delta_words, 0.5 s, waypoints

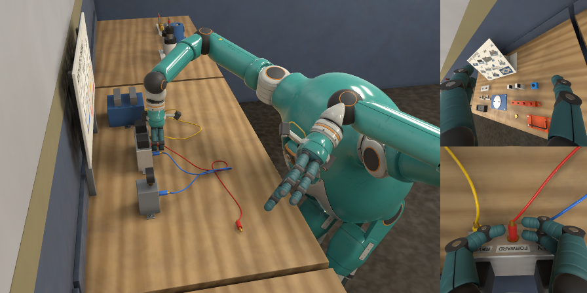R -219 818 1368, -5 100 -1, 21 0 -98, 24, tips 0 -21 130, 12 20 131, -12 20 130. L 109 527 689, -60 50 -62, -13 71 70, 126, tips 0 75 145, 12 -74 147, -12 -74 147. Base. Camera 859, 0 51 86, 100 0 0

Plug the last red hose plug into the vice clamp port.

R right 18 up 27 near 7 tipnear 2 ccw 3 open 1t500500499i500500500m500500500 L right 0i500500500m500500500 B500500500
